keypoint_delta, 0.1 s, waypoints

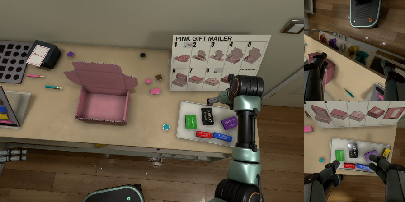R 282 800 283, 0 99 13, 100 0 2, 70, tips 0 -44 146, 12 42 146, -12 43 147. L -556 859 71, 46 88 8, -87 47 -14, 126, tips 0 75 145, 12 -74 147, -12 -74 147. Base. Camera 1004, 0 94 34, 100 0 0

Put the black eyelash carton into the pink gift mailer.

R503502504498499499498501501t500500499m500500500 L502500505500500496500500500t500500500i500500500m500500500 B493503507
